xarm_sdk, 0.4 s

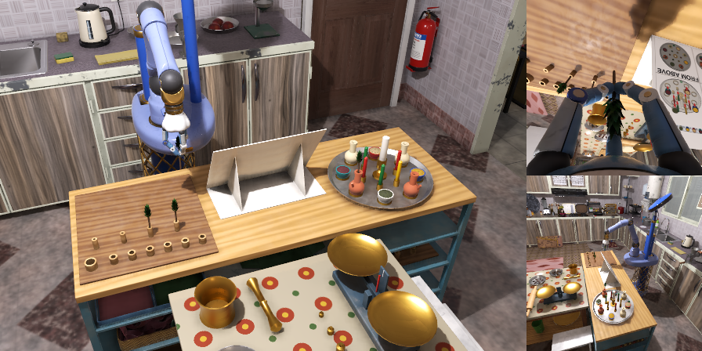R 508 -27 237, 9 -1 -100, 26 97 1, 1, tips 0 -9 146, 7 4 146, -7 4 147. Base. Camera 1942 -217 1176, -76 26 -59, 32 95 0
arm.set_servo_cartesian([507.6, -27.1, 237.4, 179.5, 5.2, 165.1])
arm.set_gripper_position(5)
arm.move_thumb(0.0, -8.6, 146.3)
arm.move_index(7.2, 3.8, 146.3)
arm.move_middle(-7.4, 3.9, 147.0)
base.move(0.0, 0.0, 0.0)

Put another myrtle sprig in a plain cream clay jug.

arm.set_servo_cartesian([475.5, 29.7, 246.9, 179.3, 4.7, 165.1])
arm.set_gripper_position(0)
arm.move_thumb(0.0, -1.1, 142.3)
arm.move_index(-2.7, -1.6, 140.4)
arm.move_middle(4.1, -2.8, 140.0)
base.move(0.0, -0.2, 0.0)
